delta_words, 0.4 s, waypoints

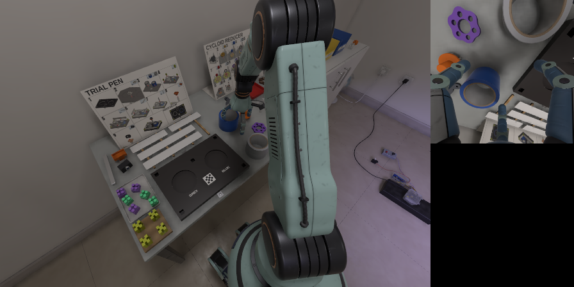R 107 599 579, 0 100 0, -78 0 -63, 121, tips 0 -69 147, 60 34 147, -60 34 147. Base. Camera 710, 0 80 60, 100 0 0

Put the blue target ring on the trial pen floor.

R left 14 up 15 away 30 open 1t500500500i500500500m500500500 B500500500
